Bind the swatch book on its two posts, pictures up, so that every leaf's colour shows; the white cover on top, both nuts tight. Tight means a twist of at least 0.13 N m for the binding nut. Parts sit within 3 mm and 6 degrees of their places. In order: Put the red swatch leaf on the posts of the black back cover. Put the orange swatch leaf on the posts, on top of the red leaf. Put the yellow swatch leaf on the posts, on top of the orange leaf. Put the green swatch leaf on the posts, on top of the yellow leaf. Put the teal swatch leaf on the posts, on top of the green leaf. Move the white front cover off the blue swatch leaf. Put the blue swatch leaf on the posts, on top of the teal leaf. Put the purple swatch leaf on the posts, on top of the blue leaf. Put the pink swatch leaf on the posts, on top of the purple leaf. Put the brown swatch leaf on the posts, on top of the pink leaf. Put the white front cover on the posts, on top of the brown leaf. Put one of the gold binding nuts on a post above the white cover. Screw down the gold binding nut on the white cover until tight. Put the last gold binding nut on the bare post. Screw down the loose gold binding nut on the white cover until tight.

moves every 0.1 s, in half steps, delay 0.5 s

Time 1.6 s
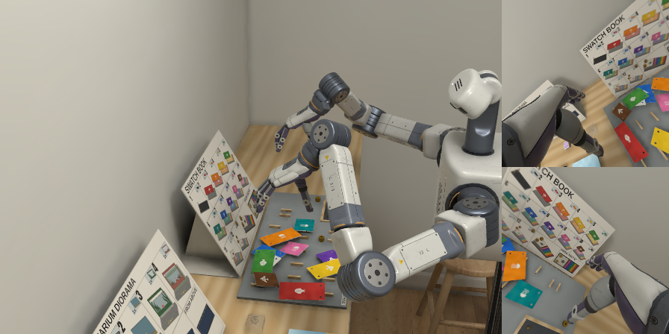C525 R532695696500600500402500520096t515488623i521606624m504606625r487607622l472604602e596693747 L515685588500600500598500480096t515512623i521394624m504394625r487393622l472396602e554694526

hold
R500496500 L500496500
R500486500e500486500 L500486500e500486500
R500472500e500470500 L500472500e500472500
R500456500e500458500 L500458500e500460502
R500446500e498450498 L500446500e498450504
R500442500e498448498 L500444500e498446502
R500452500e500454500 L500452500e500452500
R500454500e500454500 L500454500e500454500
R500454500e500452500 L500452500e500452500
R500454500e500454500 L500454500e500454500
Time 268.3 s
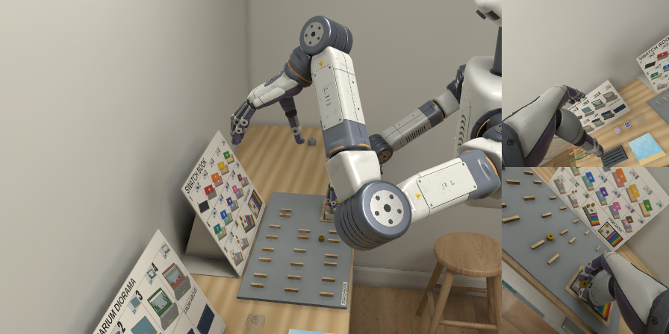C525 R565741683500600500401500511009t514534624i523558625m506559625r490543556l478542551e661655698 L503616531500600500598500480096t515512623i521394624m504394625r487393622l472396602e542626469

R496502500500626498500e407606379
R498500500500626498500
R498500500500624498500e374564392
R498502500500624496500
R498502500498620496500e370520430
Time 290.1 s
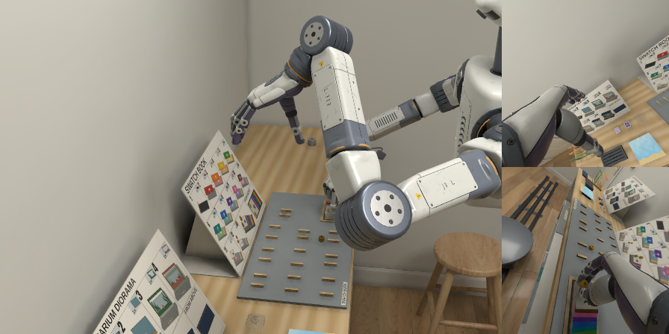C525 R566741684500600500447500415011t511534624i524558625m506561625r490542556l478542551e646654701 L503616531500600500598500480096t515512623i521394624m504394625r487393622l472396602e542626469

Rt503498500l500499503
Ri500502500m500501500l501498504
Rr500500502l501498503
Rr500500502
Rr500500502l500500502
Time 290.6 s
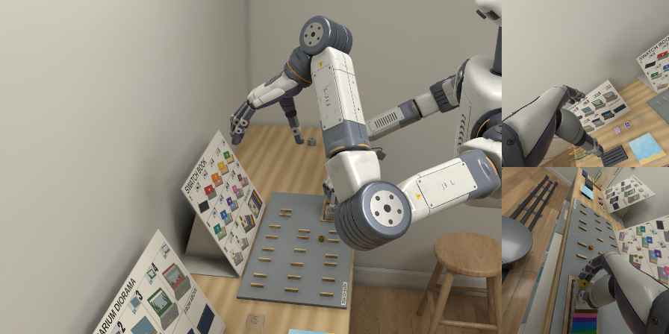C525 R565741684500600500447500415019t512529624i524563625m506564625r490541558l478541553e646654701 L503616531500600500598500480096t515512623i521394624m504394625r487393622l472396602e542626469

R500496500r500500502
R500488500r500500502l500500501
R500482500i500500501l500500501
R500478500
R500482500
R500488500
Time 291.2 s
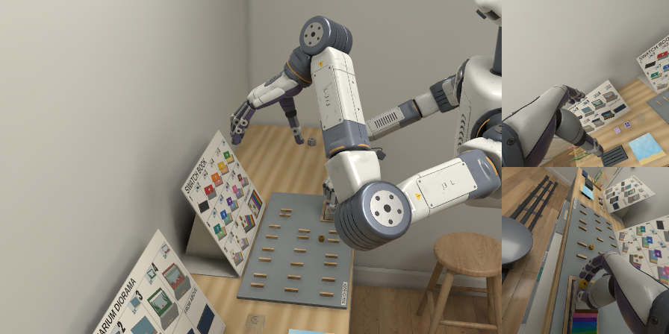C525 R565741684500600500447500415021t515529624i524565625m506565625r490540564l479539558e646654701 L503616531500600500598500480096t515512623i521394624m504394625r487393622l472396602e542626469

R498490496
R497484494
R486482479t500495501i500505500m500505500
R472484455500496500500
R456492430500494500500
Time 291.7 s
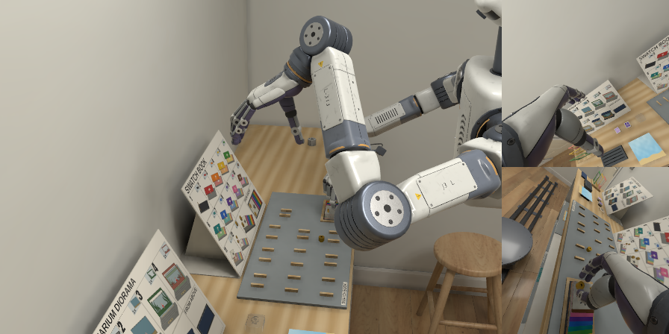C525 R566737684500600500447500415022t515529624i524565626m506565625r491540565l479539559e647651702 L503616531500600500598500480096t515512623i521394624m504394625r487393622l472396602e542626469

R446496411500492500500
R444500406500492500500
R448498413500492500500
R456502430500492500500
R467506443
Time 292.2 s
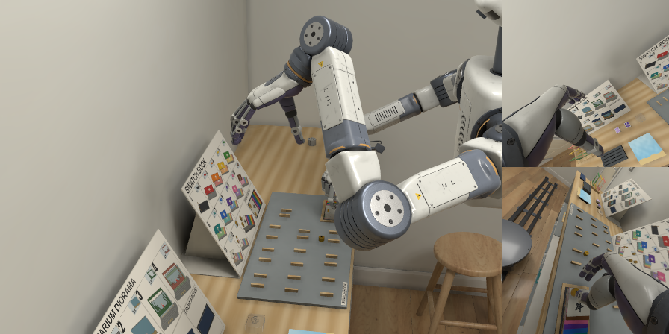C525 R562733678500600500448500414030t515525625i524569626m506570625r491540565l479539559e644653702 L503616531500600500598500480096t515512623i521394624m504394625r487393622l472396602e542626469

R478514460500496500500
R486516475
R491516487
R496512496
R498508498
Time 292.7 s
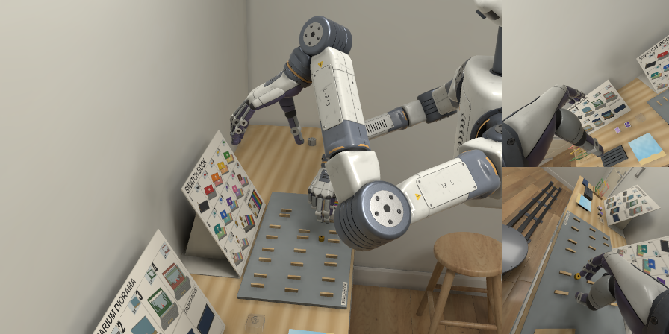C525 R550733657500600500454500411031t515524625i524570626m506570625r491540565l479539559e633664696 L503616531500600500598500480096t515512623i521394624m504394625r487393622l472396602e542626469

hold
hold
hold
R500510502
R500522502
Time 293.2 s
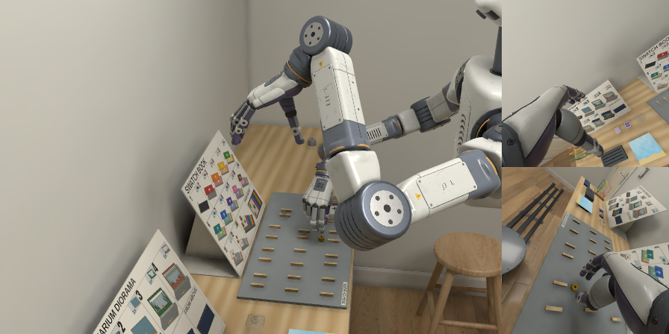C525 R547737653500600500455500411031t515524625i524570626m506570625r491540565l479539559e630668694 L503616531500600500598500480096t515512623i521394624m504394625r487393622l472396602e542626469

R500532500
R500534500
R500532500
R500526500
R500518498
R502510500
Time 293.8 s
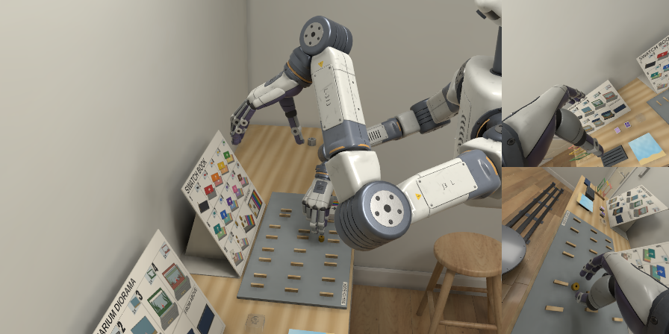C525 R547740653500600500455500411031t515524625i524570626m506570625r491540565l479539559e630669693 L503616531500600500598500480096t515512623i521394624m504394625r487393622l472396602e542626469

hold
hold
R500500500
Rt500508500i500494500m500495500
hold
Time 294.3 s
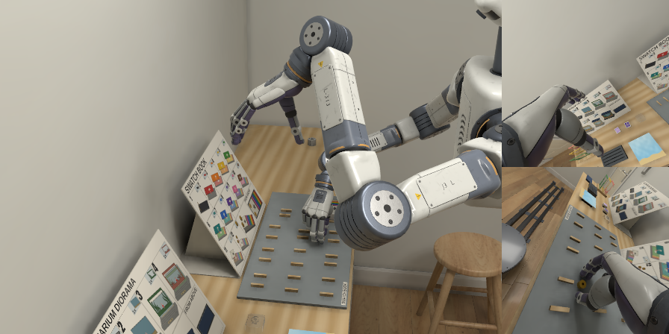C525 R547746652500600500455500411031t515524625i524570626m506570625r491540565l479539559e630672691 L503616531500600500598500480096t515512623i521394624m504394625r487393622l472396602e542626469

Rt500508500i500494500m500495500
Rt500506500i500493500m500495500
Rt500506500i500494500m500495500
Rt500506499i500493499m500495500
Rt500501499i500498499m500495500
Rt501504498i499497499m500499499
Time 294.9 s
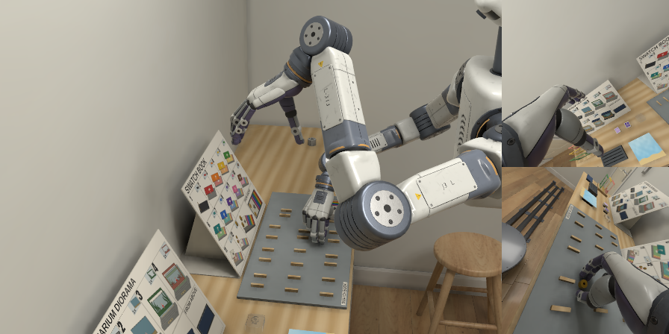C525 R547746652500600500455500411020t515530625i524565626m506566625r491540565l479539559e630672691 L503616531500600500598500480096t515512623i521394624m504394625r487393622l472396602e542626469

Rt501509497i499496499m500498498r500500499l500501499
Rt501514497i499494499m500497498r500500497l501500497
R500496500t501512497i499494498m500496498
R498488500m500495498r500500497l501501497
R498478500i498493498r499500497l501500497
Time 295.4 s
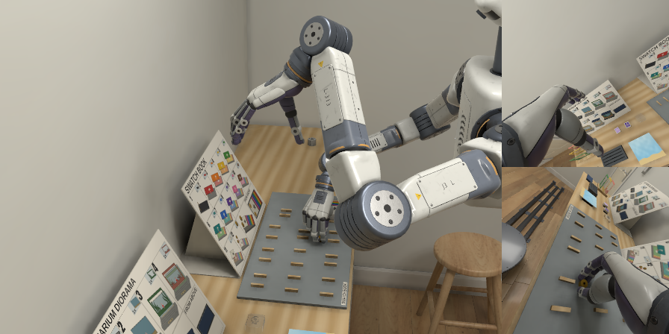C525 R547746652500600500455500411011t514534625i524559626m506560626r491540565l479539559e630672691 L503616531500600500598500480096t515512623i521394624m504394625r487393622l472396602e542626469

R500470500
R500468500r500500497l500500498
R500470500t501511496i499493497r500501497l500500498
R500478502m500494498l500501498
R500484500t501512496r500501498
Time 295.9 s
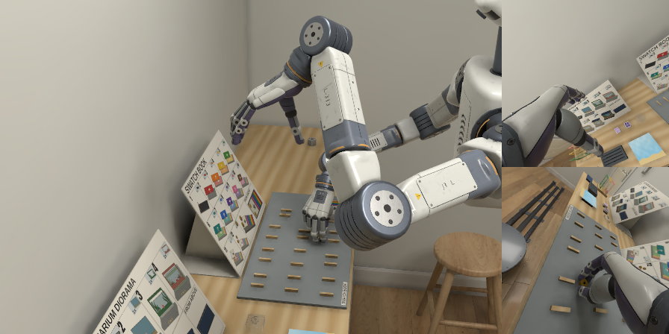C525 R547745652500600500455500411009t515536625i524559626m506561625r491540562l479539556e630671691 L503616531500600500598500480096t515512623i521394624m504394625r487393622l472396602e542626469

hold
hold
Rr499501499l500501499
hold
hold
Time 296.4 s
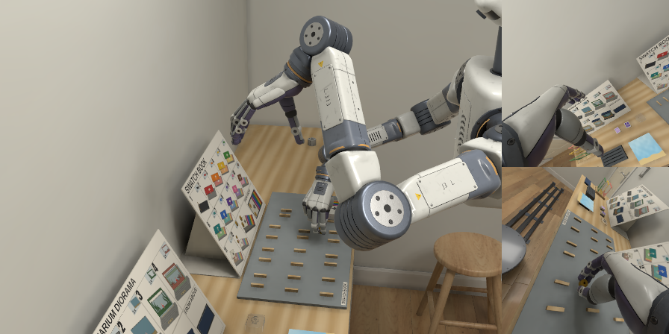C525 R547738653500600500455500411008t515536624i525558625m506561625r490541558l479540552e631668694 L503616531500600500598500480096t515512623i521394624m504394625r487393622l472396602e542626469

R500490502500498500500t501511497i498494498m500495498r500501499l500501500
R503480508500494500500t501510497
R508476525500482500500t501509497i498495498m500496498r500501499
R514482543500468500500
R518488564500452500500i499495499
R519492576500442500500t501508498
R520496584500436500500
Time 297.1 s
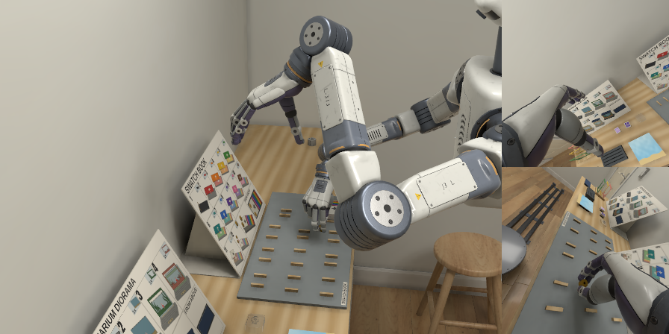C525 R547736653500600500457500410009t515536625i524558625m507561625r490542556l478542551e631667694 L503616531500600500598500480096t515512623i521394624m504394625r487393622l472396602e542626469

R522500582500436500500r500500501
R521500574500442498500
R518500562500450498500
R513502549500462498500
R510508541502470498500
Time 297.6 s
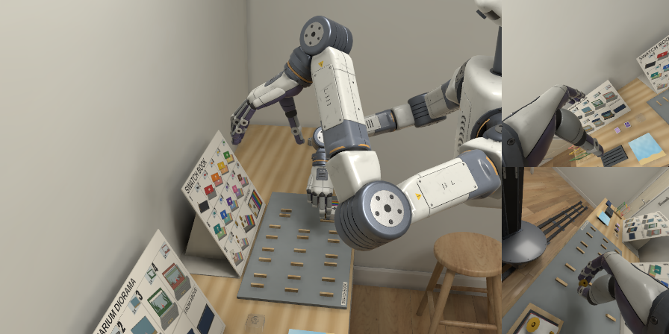C525 R551733668499600500495500400009t515535625i524559626m507561625r490543556l478542551e626664696 L503616531500600500598500480096t515512623i521394624m504394625r487393622l472396602e542626469

R507512529502480500500
R504514520502486500500
R503512510
R500510504
hold
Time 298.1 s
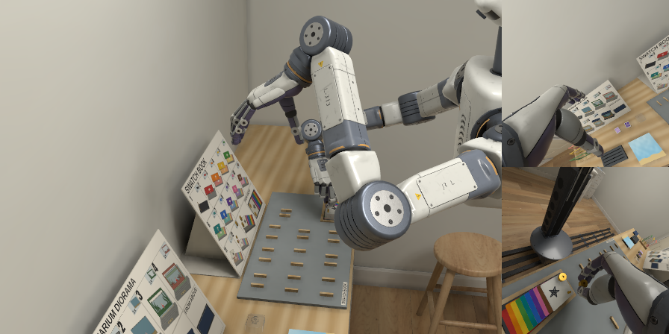C525 R555734683500600499534499406009t515535625i524558626m507561625r490543557l478542551e619663695 L503616531500600500598500480096t515512623i521394624m504394625r487393622l472396602e542626469

hold
R500500500
hold
hold
R500504500500498500500i499496498m499497499l501499501
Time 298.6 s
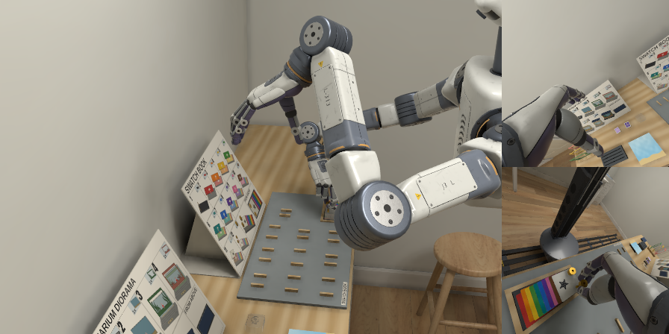C525 R556736686500600500540500408009t515535625i524558626m507561625r490543557l478542551e617663694 L503616531500600500598500480096t515512623i521394624m504394625r487393622l472396602e542626469

R500508502t501507498r500500501
R500510502
R500506502i499496499
R500504502t500507498l500500501
R500504500
R500504500m501498499
Rr500499501
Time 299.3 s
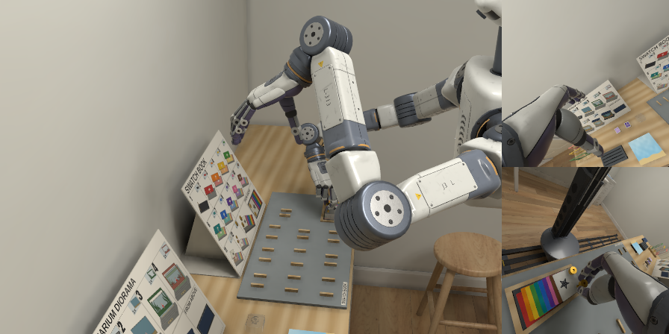C525 R556737686500600500540500409009t515535625i524559625m506561625r490542558l479541552e616664694 L503616531500600500598500480096t515512623i521394624m504394625r487393622l472396602e542626469

hold
hold
R502500498
hold
R502502500
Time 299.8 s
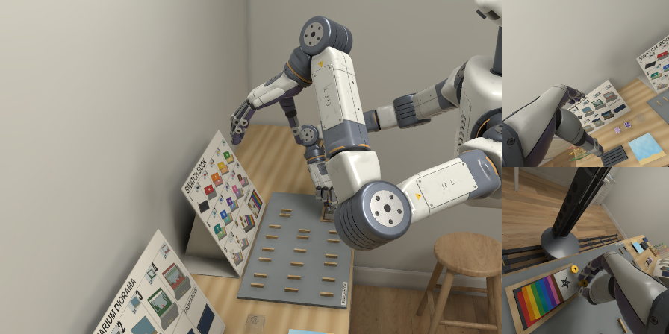C525 R556738687500600500540500409009t514536625i524559626m506561625r490542558l478541553e616664693 L503616531500600500598500480096t515512623i521394624m504394625r487393622l472396602e542626469

R500502502t501504499
hold
R500502500
R500504500
R500506500
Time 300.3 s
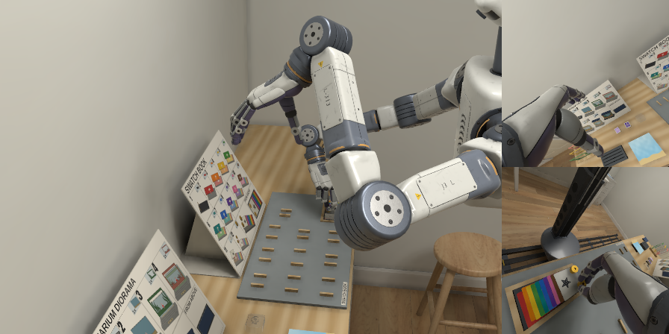C525 R556738686499600500540500409005t514538624i524557625m506561625r490541559l478541553e616664693 L503616531500600500598500480096t515512623i521394624m504394625r487393622l472396602e542626469

R500508500
R500510498
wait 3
Rt502505498i499498499m500499500
Rt501502500i500499500
Rt500499500i500501500m500501500
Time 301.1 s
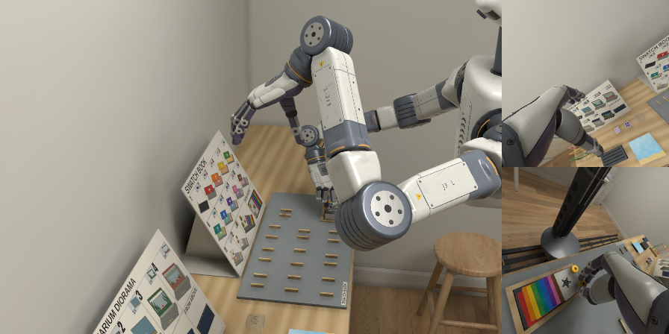C525 R556739686499600500540500408009t514536624i524558625m507561624r490541559l478541553e616665693 L503616531500600500598500480096t515512623i521394624m504394625r487393622l472396602e542626469

Rt500497500i500503500m500503500
Rt500495500i500505500m500505500
Rt501493500i500507500m500507501r500500502l500500502
Rt501496500m500503501r500500503l500500503
Ri500502500m500498500r500500504l500498505
Rm500497500l501498503
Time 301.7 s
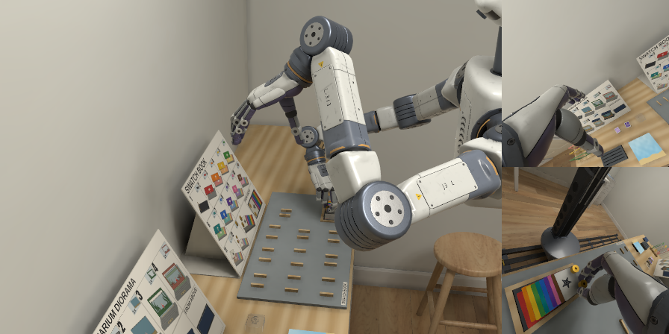C525 R556740686500600500540500409012t514534625i524559625m507563625r490541559l478541553e616665693 L503616531500600500598500480096t515512623i521394624m504394625r487393622l472396602e542626469

Rr500500502l501499503
Rr500500502
R502502500
Rl500500501
Rr500499501
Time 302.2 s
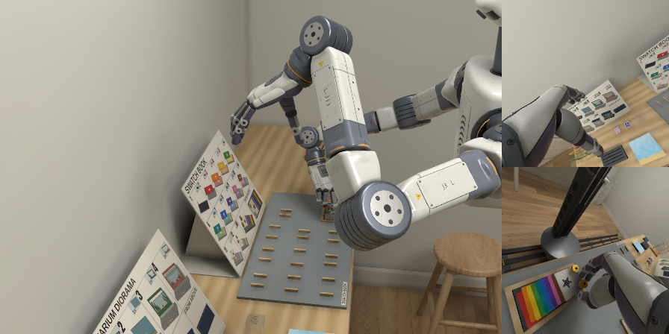C525 R556740686500600500540500409022t514528625i524565625m507565625r490541563l479539558e616665693 L503616531500600500598500480096t515512623i521394624m504394625r487393622l472396602e542626469

hold
Rr500499501
Rt501506500i500495500m500495500
hold
Ri500494500m500495500
Rt500503500m500499500
Rt500504498i499498499m500497498r500500499l500500499
R500500500t500505498r500500497l500500497
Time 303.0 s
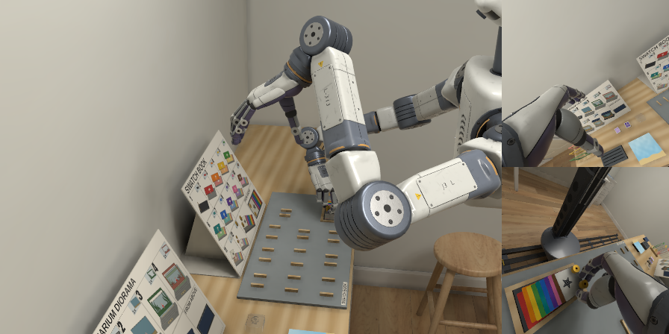C525 R556740686500600500540500409020t515529625i524564626m507564625r490540566l479539560e616665693 L503616531500600500598500480096t515512623i521394624m504394625r487393622l472396602e542626469

Rt500506498i499498499m500495498
R500500500500498500500t500507499r500500497
R500502500500522500500t501508498i500497499r500500497l501501498e513494507
R500502498500564500500i500497499m499495498l501501498
R500502498500598500500r500500497l501501498
R502502498500612500500t500508497m499495498r500500497l500500498
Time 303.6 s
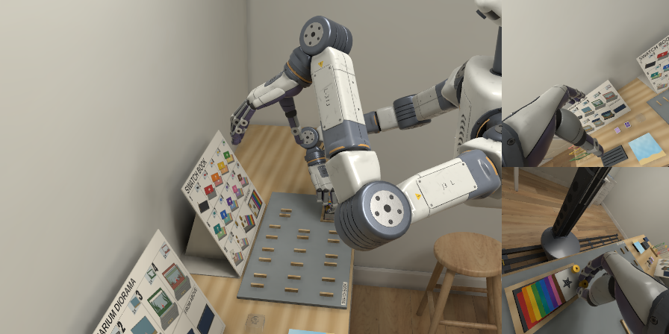C525 R556740686500600500540500409011t515534624i523559625m507562625r490540564l479539558e616665693 L503616531500600500598500480096t515512623i521394624m504394625r487393622l472396602e542626469

R500502498500614502500t500510497i499497499l500500498e600472525
R500500498500614502500t501511497i499496499m500494498r500501498l500500498
R500500498500606502500r500501498l500501498
R500500500500592502500
R498500500500578502500r499501499
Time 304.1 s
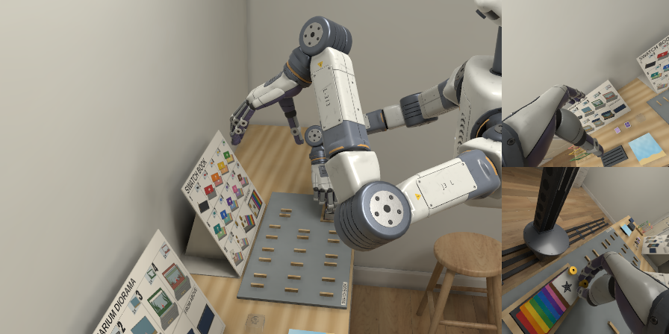C525 R556740686500600501496501400010t515534624i524558625m506560625r490540560l479540555e629663697 L503616531500600500598500480096t515512623i521394624m504394625r487393622l472396602e542626469

R498502500500570502500t501509497l500501499
R498502500500564502500t500507498i499497499m500495498r499501499
R500500498498560500500r500502499e522502496
R498500498498558500500e536534479
R498502498500562500500t501509497
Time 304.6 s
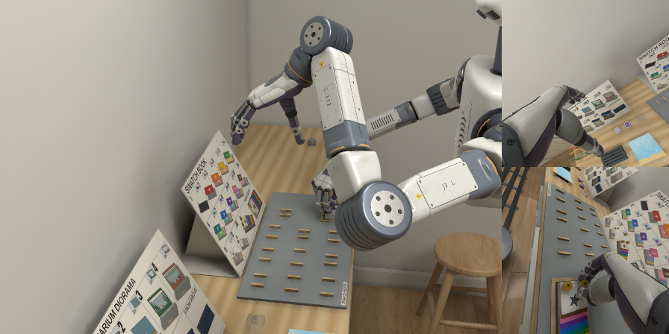C525 R556740685501600501421501439009t515535624i524558625m506561625r490541557l478541552e646653702 L503616531500600500598500480096t515512623i521394624m504394625r487393622l472396602e542626469

R498502498500574500500t501510497m500494498e547588444
R498500500500588500500t502512496i499497499
R498500502502602500500
R498502502502610500500
R498500502502616500500t502511497m499493497
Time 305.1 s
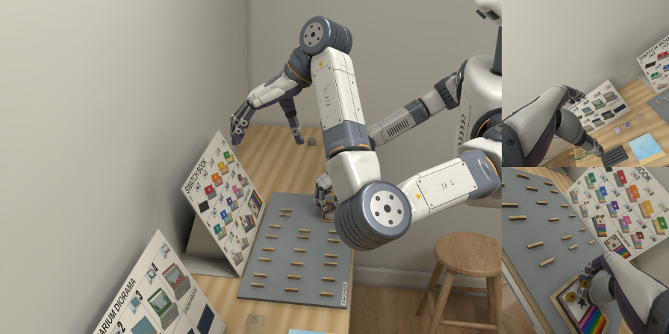C525 R556740685500600500401500487010t514534624i523557625m506561625r490543556l478542551e653656699 L503616531500600500598500480096t515512623i521394624m504394625r487393622l472396602e542626469

R498500502500618498500e441608380
R498502502500618498500
R498502502500616498500
R500502502500616498500e388550407
R500502502500616496500t501512496m500496498
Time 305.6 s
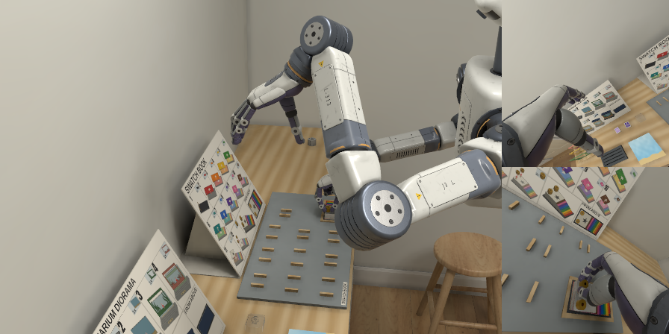C525 R555740685499600500420500561009t514535624i523558625m506561625r490543556l478542551e657685675 L503616531500600500598500480096t515512623i521394624m504394625r487393622l472396602e542626469

R500500502498616496500e378514434
R500500500498614498500e382500453
R500500498498580498500
R500500498500540496500
Rt500510497i500497499m501496499
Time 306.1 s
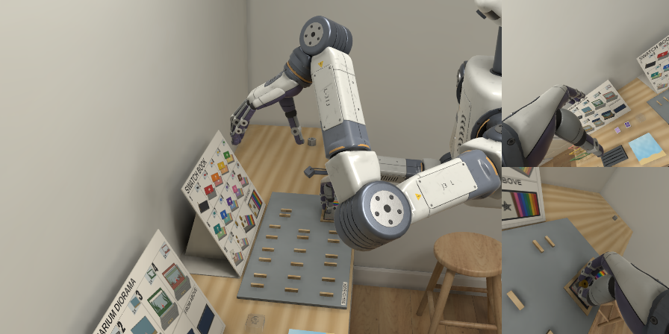C525 R555740685499600500506500600009t515534624i523557625m506559625r490543556l478542551e635701651 L503616531500600500598500480096t515512623i521394624m504394625r487393622l472396602e542626469

Rt500509498i500498500
R500500498498500500500t500510497i500497499
Rt500506498i499498499m500497499
Rt500501500i500499500m499499500
Rt500498500i500502500m499502500
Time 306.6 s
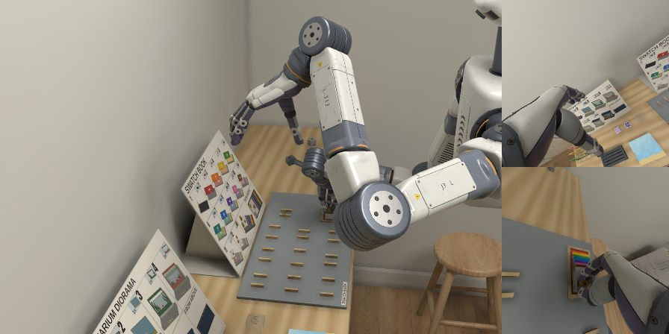C525 R555740686500600500566500575009t515534624i523557625m506560625r490543556l478542551e618700644 L503616531500600500598500480096t515512623i521394624m504394625r487393622l472396602e542626469

Rt500496500i500504500m500504500
Rt500496500i500504500m500504500
Rm500503500
Rt500498500i500502500
Ri500502500r500499502l500500503
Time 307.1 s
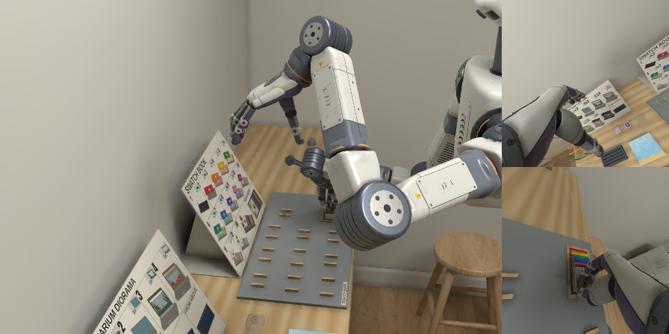C525 R555740686500600500566500575011t515533625i524558625m506561626r490543556l478542551e618700644 L503616531500600500598500480096t515512623i521394624m504394625r487393622l472396602e542626469

Ri500502500r500498506l501498505
Rr500498504l501497505
R500500500500482500500i500501500r500498506l501498504
R500498500500440500500r500499505l500500503
R502498502500400500500l500500502e601498556
R502498500500380500500l500500502
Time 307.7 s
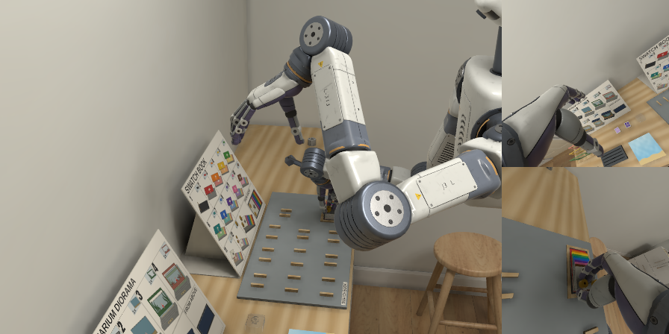C525 R555740686500600500566500575020t515529624i524563625m506565626r490543557l478542552e618700644 L503616531500600500598500480096t515512623i521394624m504394625r487393622l472396602e542626469

R502498498500378500500r500500501
R502500498500376502500e620452596
R502500498500376502500
R502500498498376502500
R500498498498376502500e565386623
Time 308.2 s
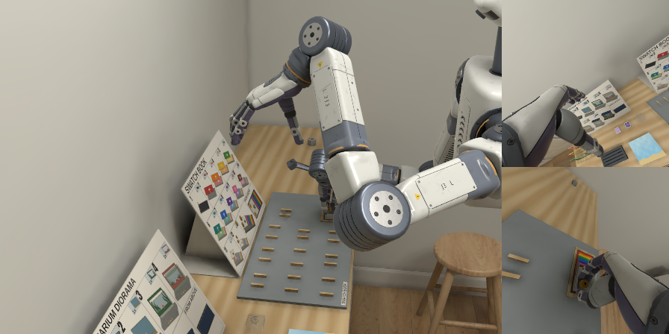C525 R555740686501600500527500596021t515529624i524565625m506565626r490540565l478540558e634700653 L503616531500600500598500480096t515512623i521394624m504394625r487393622l472396602e542626469

R500498500498376502500
R500498500498384502500
R500498502498406502500
R500496504498424502500
R502496504498434502500
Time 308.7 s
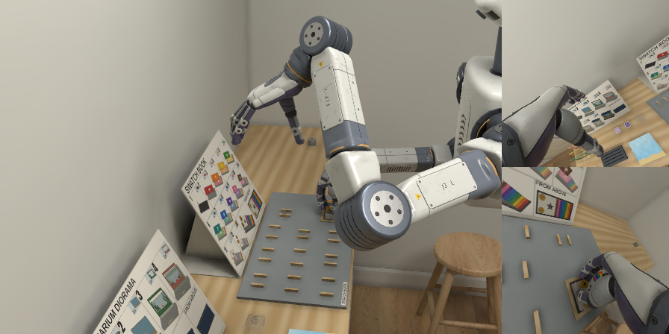C525 R555740685501600501430500572021t515529624i524565625m506565626r490540566l478539559e657683678 L503616531500600500598500480096t515512623i521394624m504394625r487393622l472396602e542626469

R501496506500440502500
R501496508500442502500
R499498506500446500500
R500498504500446500500
R498500500498442500500
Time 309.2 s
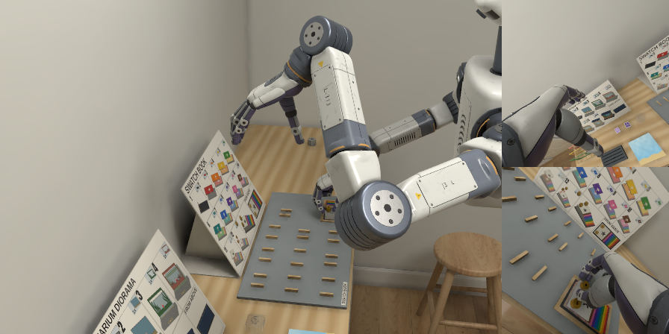C525 R556740684501600500400501496021t515529624i524565625m506565626r490540566l478539559e652655700 L503616531500600500598500480096t515512623i521394624m504394625r487393622l472396602e542626469

R498500500498422500500
R498500500498398500500
R498500500500382502500
R500500500500378500500
R500500502500378500500
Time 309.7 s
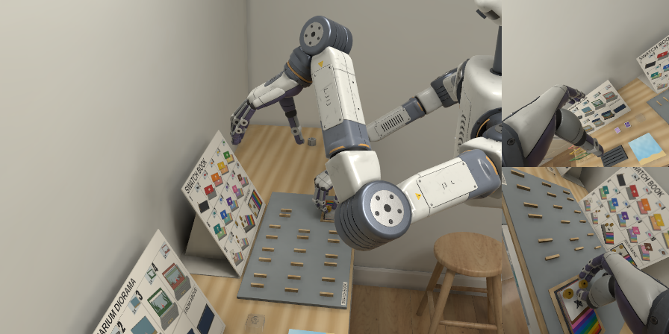C525 R556740686500600501413501451021t515529624i524565625m506565626r490540566l478539559e646652702 L503616531500600500598500480096t515512623i521394624m504394625r487393622l472396602e542626469

R498498502500380498500t500505500i500496500m501495500
R498498502500418498500
R500498502502460498500i500495500m500494500
Rt500499500i500495500m500495500
Rt500501499i499500500m500499499
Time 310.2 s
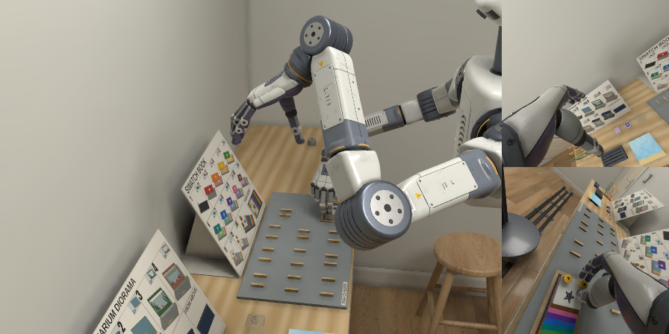C525 R556740686499600500483500401021t515529624i524565625m506565626r490540566l478539559e628663696 L503616531500600500598500480096t515512623i521394624m504394625r487393622l472396602e542626469

Rt501506498i499499499m500498498r500500499l501500499
R500502502500506498500r500500497l501500497
R500502500500542498500m500497499
R502504498500586500500r500500497e574488523
R504502498502614500500t500506499i500498500m500497499r500500497l500500498
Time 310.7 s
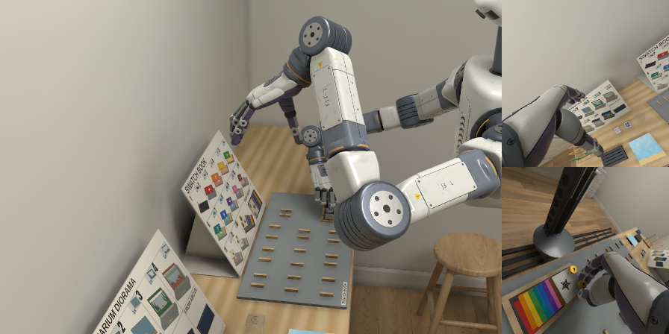C525 R556740686499600499531500405012t515532625i524559625m506559626r490540566l478539559e619665694 L503616531500600500598500480096t515512623i521394624m504394625r487393622l472396602e542626469

R504502498500622500500t501507498i500497499m499496498l500500498
R502502498500618502500t502509498r500500497l500500498
R500502498500610502500t503509498i499497499m500495498r500500497l501501498
R500502498500596502500t503510497i499497499l501501498
R500502498500578502500i499496499r500501498l500501498e531454517
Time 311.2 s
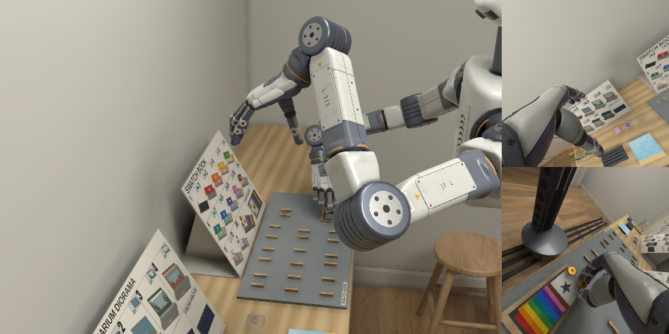C525 R556740686500600500494500400011t515534624i523559625m507559625r490540562l479539556e630663697 L503616531500600500598500480096t515512623i521394624m504394625r487393622l472396602e542626469

R500502498500566502500
R500502496500560502500e520488502
R499502494498558502500t501509497r499501499l500501499e534524485
R499502494498562500500e548562464
R498502496500566500500e553588445
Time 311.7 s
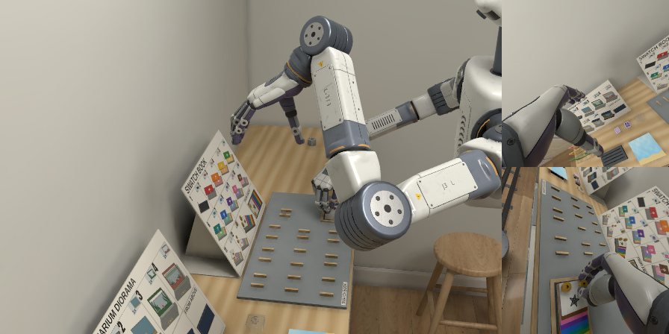C525 R556740686501600501418501443009t515535624i523559625m507559625r490540558l479540553e646653702 L503616531500600500598500480096t515512623i521394624m504394625r487393622l472396602e542626469

R500502498502570500500t503510497r500501499
R498502500502584500500
R498502500502604500500
R498500500500620500500
R498500500500626500500
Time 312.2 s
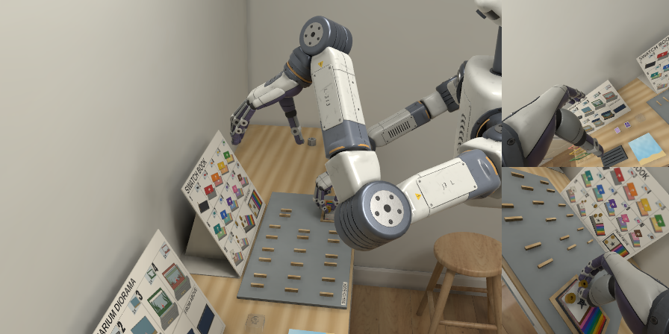C525 R556740685500600500400500491009t514534624i523558625m507559625r490541557l478542551e655660697 L503616531500600500598500480096t515512623i521394624m504394625r487393622l472396602e542626469

R496502500500626498500e420602368
R496502500502626498500
R496502500502624498500
R498502500500622498500e374534412
R498502500498624496500e369514438
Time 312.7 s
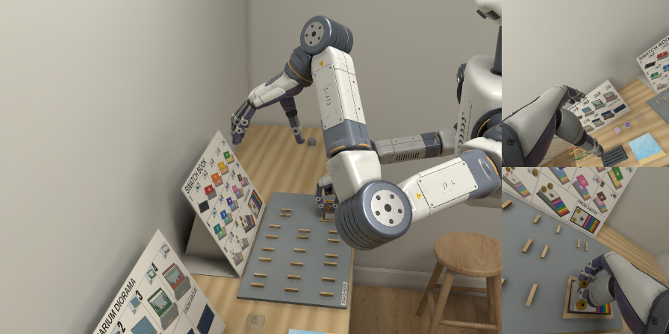C525 R556740685500600499425500567009t514534624i523558625m507559625r490542556l478542551e656689669 L504616531500600500598500480096t515512623i521394624m504394625r487393622l472396602e542626469

R498502502498624496500
R498500500500590496500
R498500498500546498500
hold
hold
